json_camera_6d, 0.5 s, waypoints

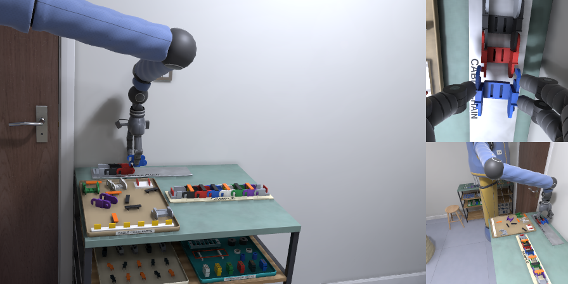R -318 57 1916, -11 91 39, -30 -41 86, 52, tips 0 -38 176, 15 37 178, -15 37 178. Base. Camera 717, 10 -95 -29
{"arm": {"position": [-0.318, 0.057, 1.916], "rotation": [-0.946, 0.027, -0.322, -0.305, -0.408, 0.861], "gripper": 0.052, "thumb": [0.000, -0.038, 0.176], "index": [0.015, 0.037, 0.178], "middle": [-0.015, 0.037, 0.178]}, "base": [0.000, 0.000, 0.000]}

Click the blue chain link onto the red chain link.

{"arm": {"position": [-0.319, 0.067, 1.921], "rotation": [-0.940, 0.027, -0.340, -0.320, -0.415, 0.852], "gripper": 0.037, "thumb": [0.000, -0.026, 0.174], "index": [0.015, 0.027, 0.176], "middle": [-0.015, 0.028, 0.176]}, "base": [0.000, 0.000, 0.000]}
